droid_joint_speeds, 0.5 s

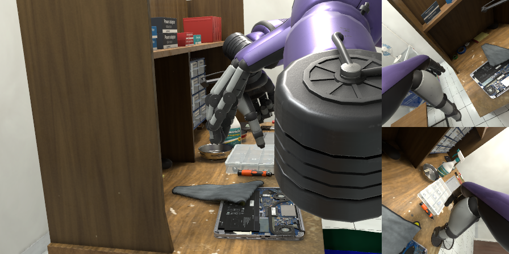R joints 114 50 -109 93 75 -114 112, 745 -593 159, -27 -4 -96, 17 -99 -1, 67, tips 27 15 218, 27 141 219, 11 76 130, -17 70 116, -37 68 105. L joints 96 9 -64 110 56 -117 84, 662 -40 310, 0 0 -100, -100 0 0, 168, tips 26 18 216, 37 -182 218, 7 -183 219, -22 -184 213, -49 -181 180. Torso joints 328. Camera 598 770 502, 27 -94 -22, -96 -26 -6

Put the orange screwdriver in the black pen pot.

[-0.01, -0.17, -0.31, -0.19, 0.10, 0.28, 0.12, 0.78, -0.002, 0.032, 0.000, -0.002, -0.037, 0.000, 0.000, 0.000, 0.000, 0.000, 0.000, 0.000, 0.000, 0.000, 0.000, 0.00, 0.00, 0.00, 0.00, 0.00, 0.00, 0.00, 0.00, 0.000, 0.000, 0.000, 0.000, 0.000, 0.000, 0.000, 0.000, 0.000, 0.000, 0.000, 0.000, 0.000, 0.000, 0.000, -0.002]
